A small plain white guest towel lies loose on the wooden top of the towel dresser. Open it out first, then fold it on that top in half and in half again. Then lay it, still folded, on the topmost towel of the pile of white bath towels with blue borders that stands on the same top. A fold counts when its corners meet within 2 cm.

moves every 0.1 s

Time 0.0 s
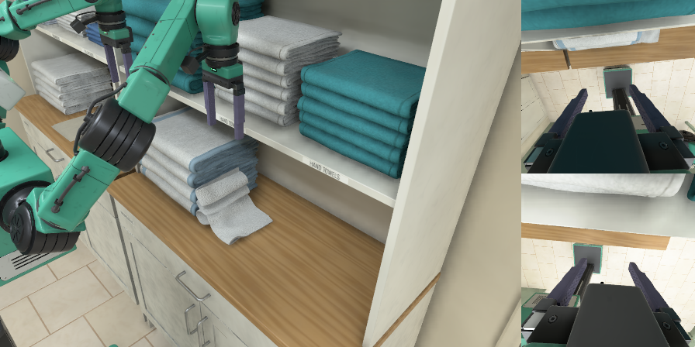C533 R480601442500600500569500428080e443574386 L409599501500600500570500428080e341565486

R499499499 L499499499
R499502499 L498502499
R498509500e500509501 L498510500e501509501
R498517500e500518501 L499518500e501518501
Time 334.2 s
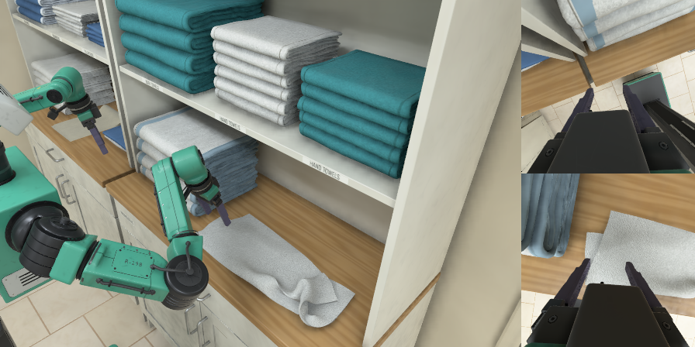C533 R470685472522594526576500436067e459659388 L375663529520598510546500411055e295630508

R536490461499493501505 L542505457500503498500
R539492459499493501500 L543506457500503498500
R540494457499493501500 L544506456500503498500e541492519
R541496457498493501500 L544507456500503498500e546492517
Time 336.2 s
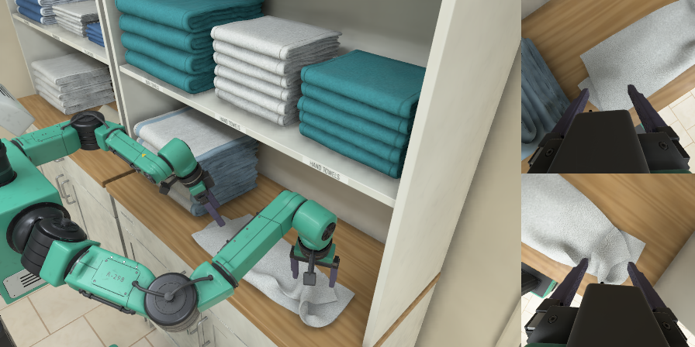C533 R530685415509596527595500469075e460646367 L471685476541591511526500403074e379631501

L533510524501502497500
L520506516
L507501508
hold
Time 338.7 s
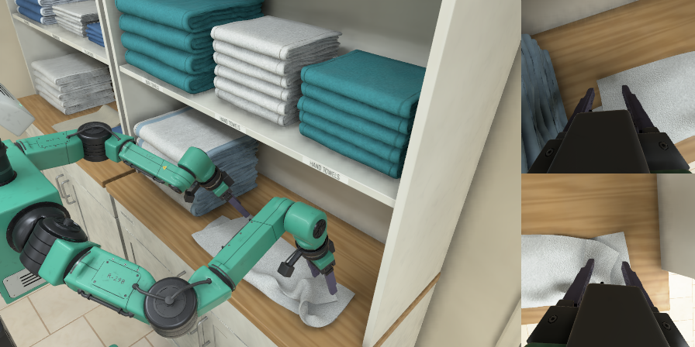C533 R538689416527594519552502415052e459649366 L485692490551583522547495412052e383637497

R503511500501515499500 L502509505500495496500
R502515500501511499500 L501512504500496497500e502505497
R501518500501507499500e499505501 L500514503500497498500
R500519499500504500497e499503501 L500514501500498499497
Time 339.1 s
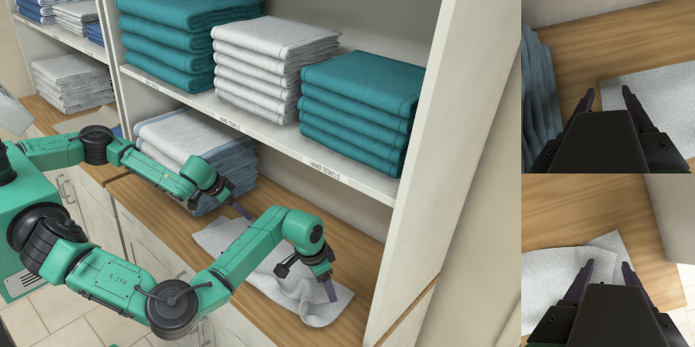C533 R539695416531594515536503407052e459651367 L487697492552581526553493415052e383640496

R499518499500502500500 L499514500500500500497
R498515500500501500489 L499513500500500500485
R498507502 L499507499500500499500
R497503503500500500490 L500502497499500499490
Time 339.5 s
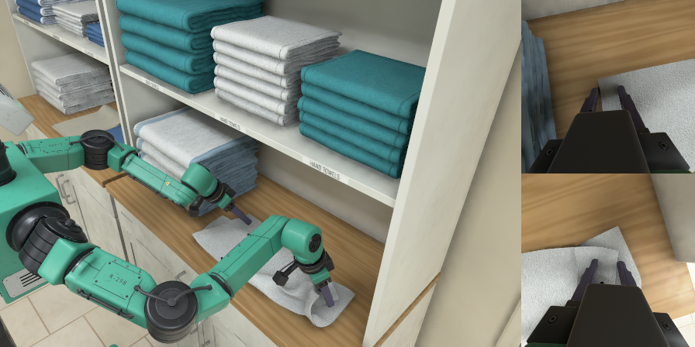C533 R539701416532594515534503406038e458652367 L487702492553581526553492416037e384642495

R497504504 L501501496498500499500
R497503505501499501490 L502501496498500499490
R496503507 L503501495
R496502507501500501491 L503501495499500500491
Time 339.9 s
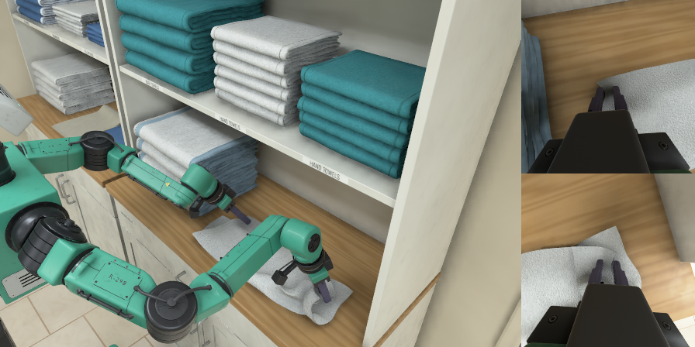C533 R539701418531594516534504406019e458653367 L488702490554581524553490416018e384643494

R496502507500500500491 L502500494502500502500
R497501507498500499495 L502500494505500504495
R497500507494500498495 L503500494508500505495
R497500506491499498495 L502499495509500506500
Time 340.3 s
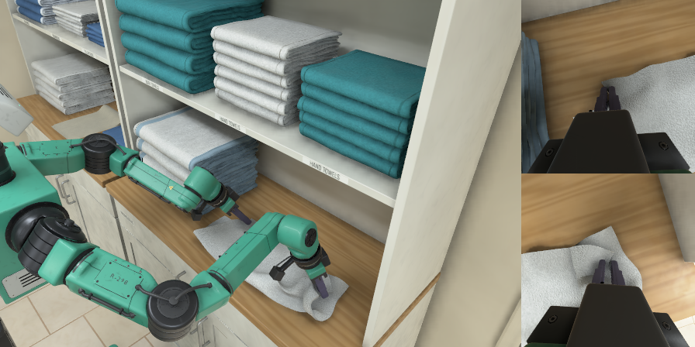C533 R538701420533594512534501406009e459653369 L489702488550581530554498416003e388643488

R497500504494499498500 L500499497507500504500
R498500502 L499500499
hold
hold
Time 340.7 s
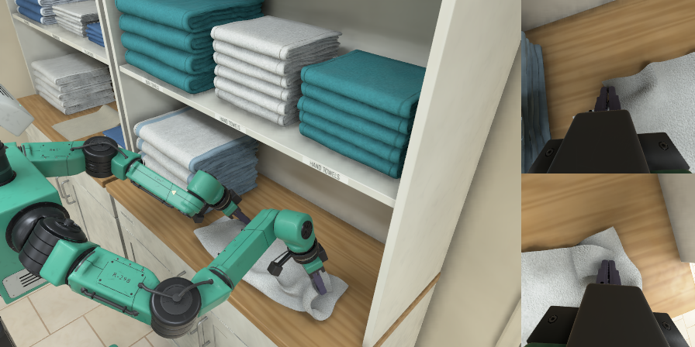C533 R538701421534594508534495406001e459654370 L490701487547581535554505416003e390642485

hold
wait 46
R498489500501498501508
R497478499503495502522
R496473496503492502500
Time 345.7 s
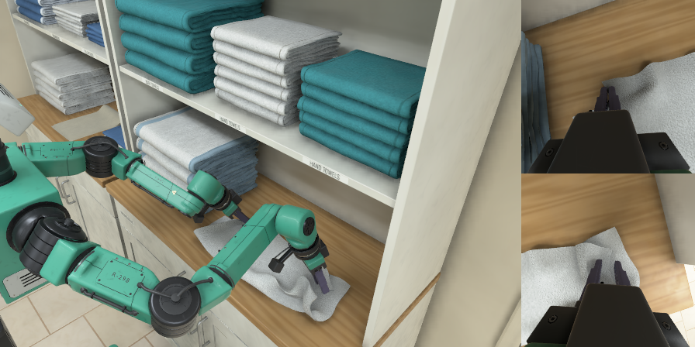C533 R537695421532594511539498408023e459652369 L490701487547581535554505416003e390642485

R495475495502488502524
R495476494500485502500
R495478494500483502523
R494479492500481502500
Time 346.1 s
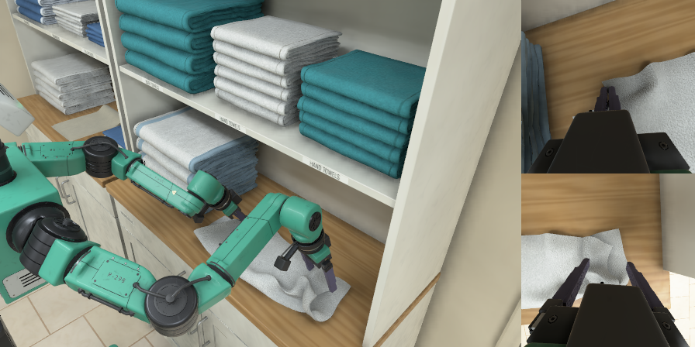C533 R535686418526595519559500419070e459648366 L490701487547581535554505416003e390642485

R494481492499481501500
R496488495499488501500
hold
hold
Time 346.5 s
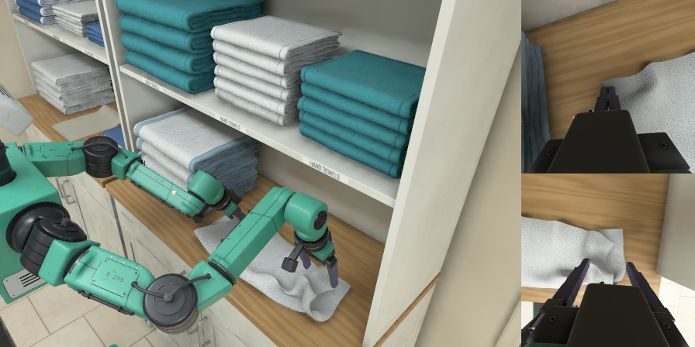C533 R534682416522595522570500428070e460646366 L490702487547581535554505416003e390642485

R498499500
hold
R499500502
R501504514502502498500
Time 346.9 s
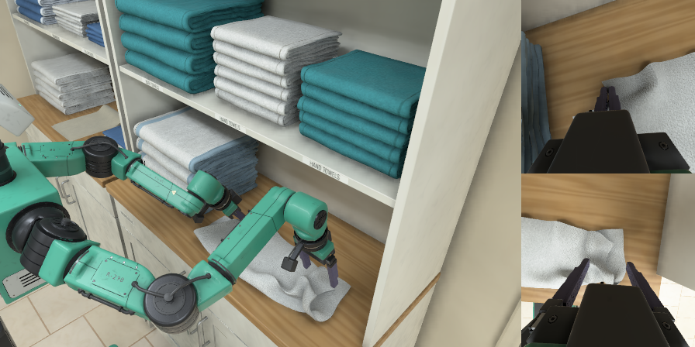C533 R535682417522595522569500428070e460646366 L490701487547581535554505416003e390642485

R502509527504503496497
R503511531504503495500
R503512529504503495500
R502513524503503496500
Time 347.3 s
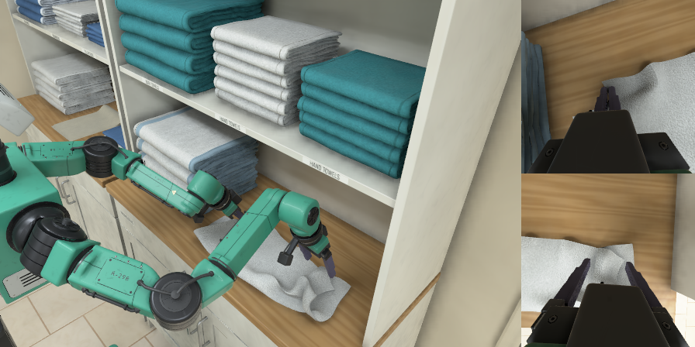C533 R536688430529592526566500425067e460650370 L490701487547581535554505416003e390642485

R501514518503502497500
R500515512502502497500
R500515507
R499516503
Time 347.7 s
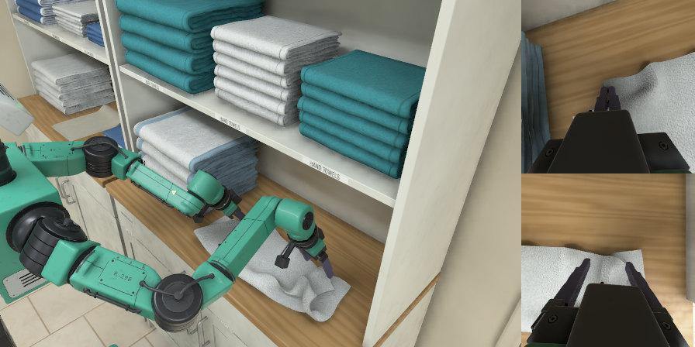C533 R537694434532591527564500423067e460653372 L490701487547581535554505416003e390642485

R499516501
R499510500
hold
hold
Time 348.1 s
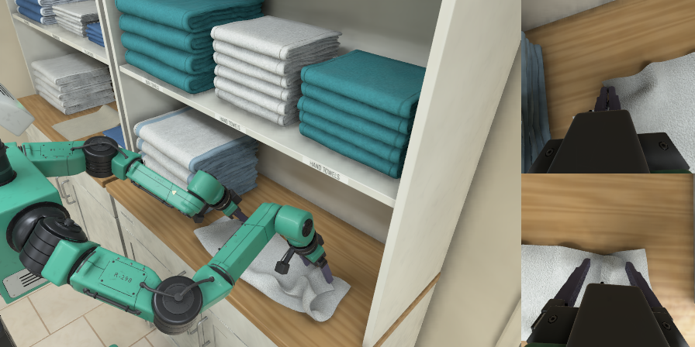C533 R537698434532591527564500424067e459655372 L490701487547581535554505416003e390642485

R499498500501500500486
hold
hold
hold
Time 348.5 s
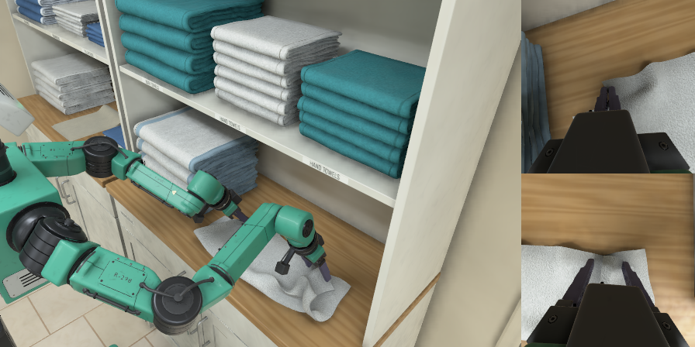C533 R537698434532591528564500423053e459655372 L490701487547581535554505416003e390642485

R498499500500500500487
hold
hold
R499498500500500500486
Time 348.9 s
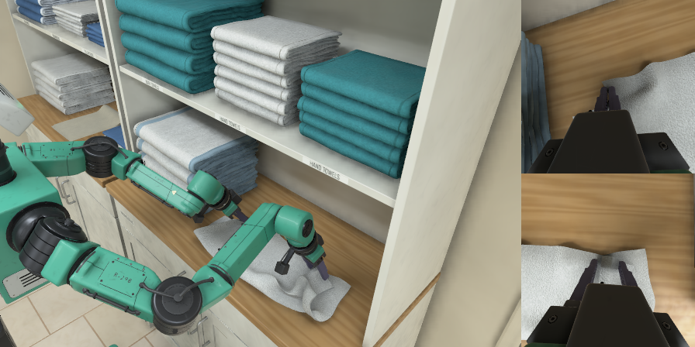C533 R536698434532591528564500423027e459655372 L490701487547581535554505416003e390642485

hold
hold
R499499500500500499490
R499499500500500499490
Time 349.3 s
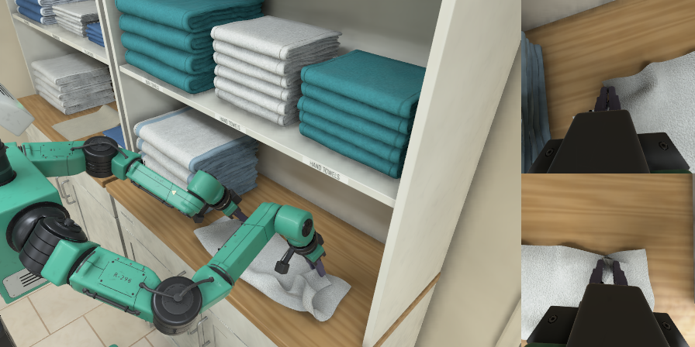C533 R536698434533590528564500424017e459655372 L490701487547581535554505416003e390642485

R499499499499500500496
hold
R499500500500500500500
hold
hold
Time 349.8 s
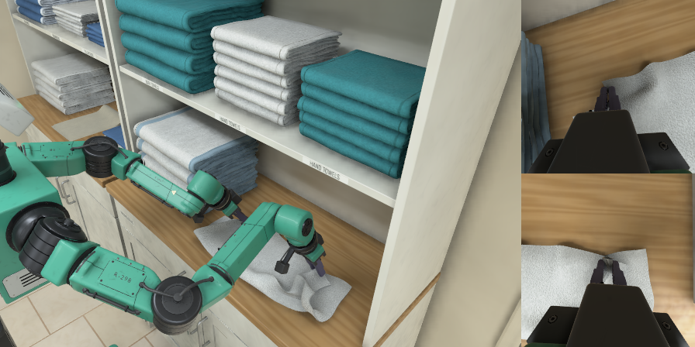C533 R537698434533591527564500424014e459655372 L490701487547581535554505416003e390642485

R499500500500500500493
R499499500500500500493
R499500501500500500494
R499500501500500500494
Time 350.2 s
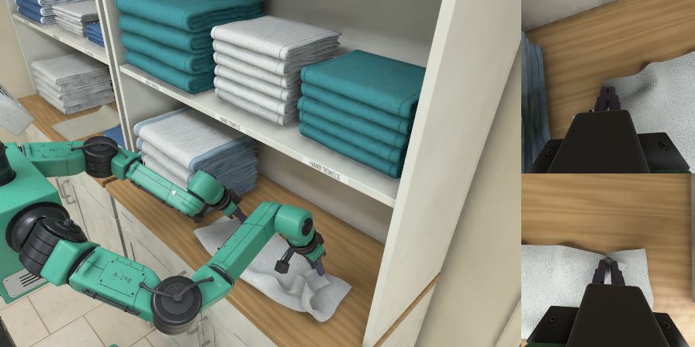C533 R537697434533591527564500423010e459654372 L490701487547581535554505416003e390642485

R499501501500500500495
R499501501500500500495
R499501501500500500495
R499500501501499500500
R500492500501497500500
R501484498500494500500
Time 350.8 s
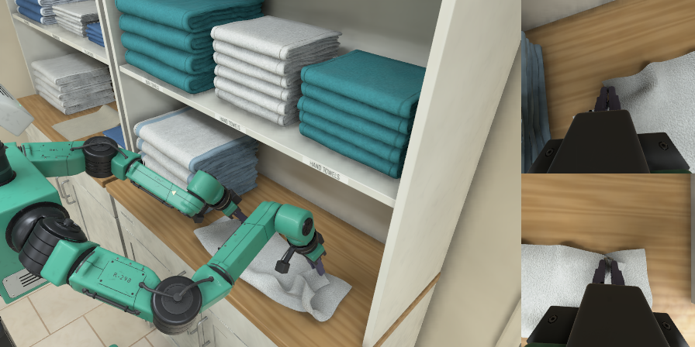C533 R537696434532590528566500425009e459654372 L490702487547581535554505416003e390642485

R504479496500492499500
R506478495500490498500
R507478493500488497500
R508480493500488496500
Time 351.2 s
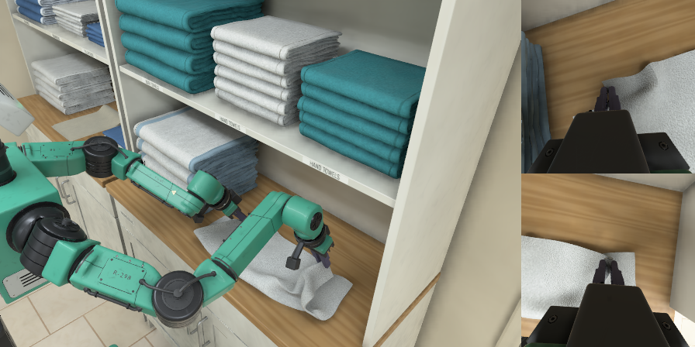C533 R540687432530590532576498435009e461651372 L490701487547581535554505416003e390642485

R505487496500492497500
hold
hold
hold
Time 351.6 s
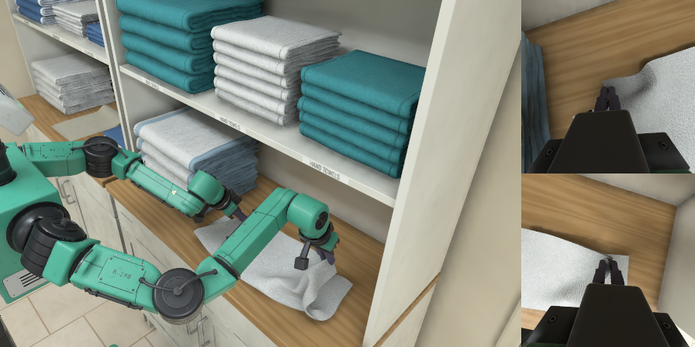C533 R541684431530589534580496441009e461649373 L490702487547581535554505416003e390642485

hold
R499499499
hold
hold
hold
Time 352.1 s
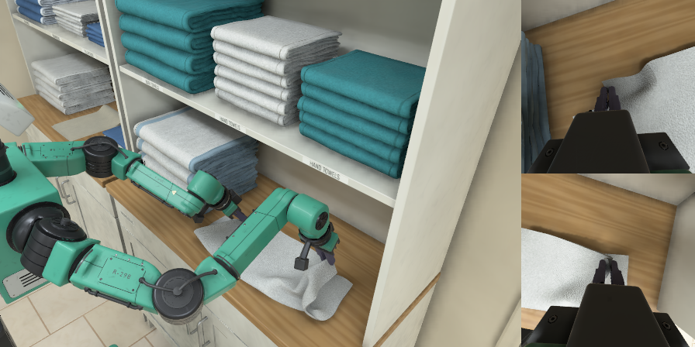C533 R541684431530589534580496441009e461649373 L490702487547581535554505416003e390642485

R503501495499503499500 L498495493498502499500
R507503490499506499500 L497491486496503498500
R508505488499507499500 L497489483496503498500
R508506488500507499500 L497490484497503498500
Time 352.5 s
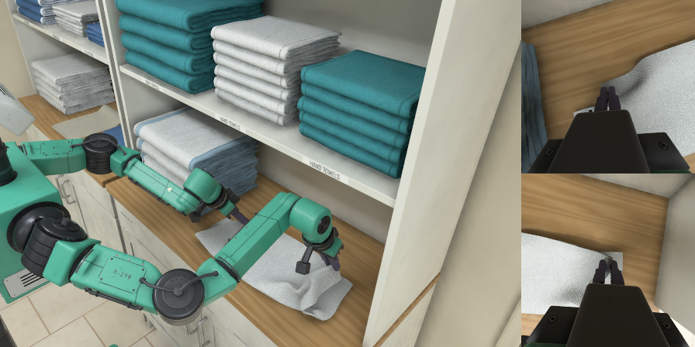C533 R544687427533589531575494434009e461650372 L489698482550581529550500414003e388641487

R507508488500506499500 L498492484497503498500
R506509489500506499500 L498493485498503499500
R505511490500506499500e501500499 L499495485498502499500
R504511492500505500510 L500497486498502499500
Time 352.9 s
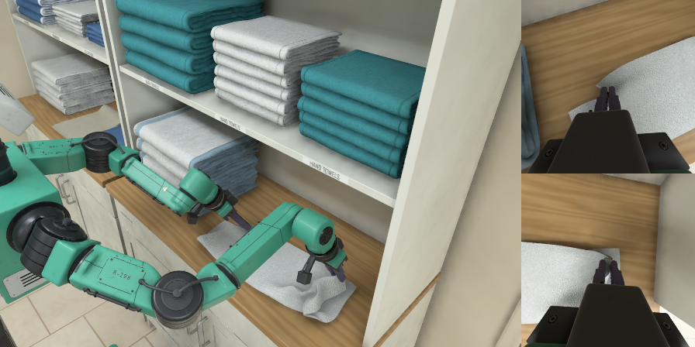C533 R548691423536589528569494428009e460650371 L489696475553581525547496412003e388641488

R503505494 L499498492499502500500
R501500497500501500530
R499496499
R499495499499500499519 L499499500
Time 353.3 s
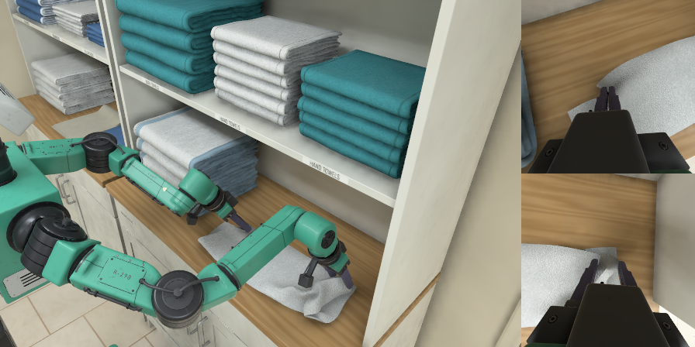C533 R549692421537589527568494427054e461650372 L489696474553582523546496411003e388640488

R499495499
R499495498500500500500
R499491492501503500500 L498499500
R499486485502505500500
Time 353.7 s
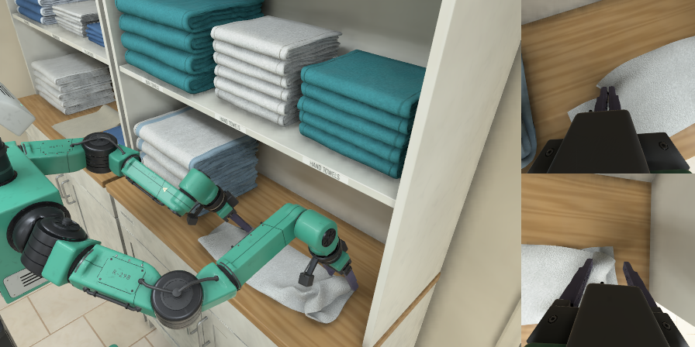C533 R549689419538589526566494425058e461649371 L490696474553582523546496411003e389640487

R499484482503506500500
R499485483503506500500
R499491490
hold
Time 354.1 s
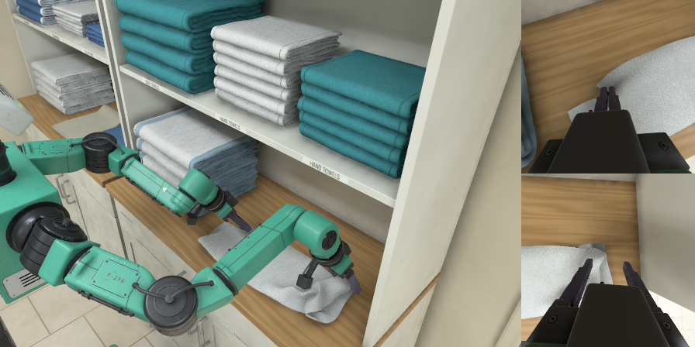C533 R549684413539588527561497421058e459647366 L489696474553582524546496411003e388640487

hold
R498499500
R498498499500501500500
R500501504501501500494
